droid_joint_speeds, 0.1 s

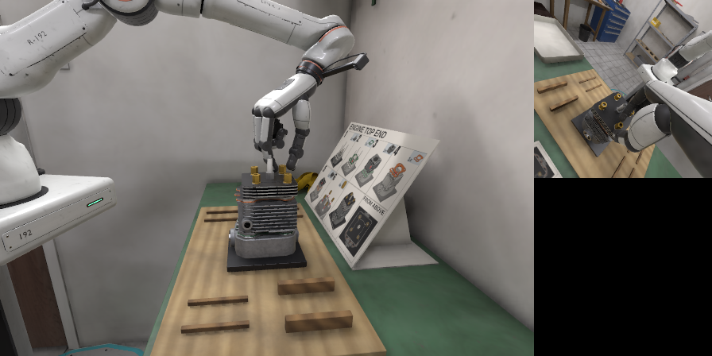R joints -24 49 56 -133 -143 42, 609 187 1005, 0 0 -100, -79 -61 0, 8, tips 21 45 176, 22 88 178, 9 61 104, -14 58 93, -30 56 83. Torso joints 549. Base. Camera 686 -410 1144, -18 94 -28, 98 18 -1

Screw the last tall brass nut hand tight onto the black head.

[0.00, 0.00, 0.00, 0.00, 0.00, 0.00, 0.96, -0.001, 0.021, 0.000, 0.001, -0.018, 0.001, 0.000, 0.000, 0.000, 0.000, 0.000, 0.000, 0.000, 0.000, 0.000, 0.000, 0.000, 0.000, 0.00]
